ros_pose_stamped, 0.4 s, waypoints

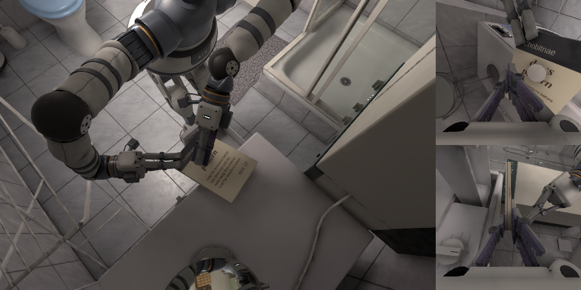R 317 -324 38, 67 75 0, -13 11 98, 11. L 376 -278 104, 31 -68 -66, -28 60 -75, 0. Camera 539 -371 669, -26 25 -93, 71 70 -1
right_pose: {position: {x: 0.3170, y: -0.3239, z: 0.0383}, orientation: {x: 0.193, y: 0.679, z: 0.637, w: 0.309}}
right_gripper: {position: 0.0113}
left_pose: {position: {x: 0.3765, y: -0.2783, z: 0.1044}, orientation: {x: -0.194, y: 0.891, z: -0.401, w: 0.086}}
left_gripper: {position: 0.0000}

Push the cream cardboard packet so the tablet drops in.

right_pose: {position: {x: 0.3156, y: -0.3244, z: 0.0393}, orientation: {x: 0.178, y: 0.680, z: 0.636, w: 0.318}}
right_gripper: {position: 0.0000}
left_pose: {position: {x: 0.3768, y: -0.2827, z: 0.0987}, orientation: {x: -0.187, y: 0.893, z: -0.400, w: 0.083}}
